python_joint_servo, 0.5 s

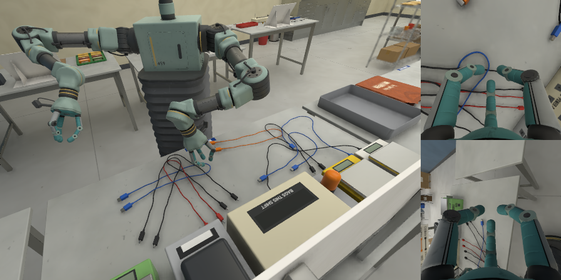R joints -64 110 45 135 47 -67 -73, 502 -335 223, 74 0 -67, -67 0 -74, 27, tips 0 -21 146, 19 11 147, -18 11 147. L joints 80 27 -104 106 112 -115 31, 442 176 71, -1 33 -95, -3 94 33, 27, tips 0 21 146, 19 -11 147, -19 -11 147. Torso joints 436. Base. Camera 1042 270 670, -77 -9 -63, -8 100 -4
right.servo_j([-1.117, 1.923, 0.785, 2.360, 0.825, -1.167, -1.276])
right.gripper.move(0.027)
right.move_thumb(0.000, -0.021, 0.146)
right.move_index(0.019, 0.011, 0.147)
right.move_middle(-0.018, 0.011, 0.147)
left.servo_j([1.400, 0.478, -1.817, 1.847, 1.948, -2.002, 0.544])
left.gripper.move(0.027)
left.move_thumb(0.000, 0.021, 0.146)
left.move_index(0.019, -0.011, 0.147)
left.move_middle(-0.019, -0.011, 0.147)
torso.move(0.436)
base.move(0.000, 0.000, 0.000)

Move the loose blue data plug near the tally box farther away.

right.servo_j([-1.117, 1.923, 0.785, 2.359, 0.825, -1.166, -1.278])
left.servo_j([1.501, 0.481, -1.961, 1.500, 2.163, -2.123, 0.565])
left.move_index(0.018, -0.011, 0.146)
left.move_middle(-0.019, -0.010, 0.146)
